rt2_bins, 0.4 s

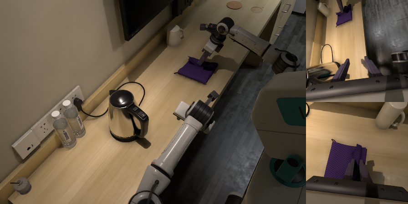R 586 -561 782, 37 0 -93, 0 -100 0, 20. L 427 -106 890, 34 -41 -85, -94 -7 -34, 60. Camera 151 481 1739, 39 -53 -75, -84 -54 -5

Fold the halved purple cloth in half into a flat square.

0 128 123 129 128 128 128 216 128 128 128 128 128 128 136
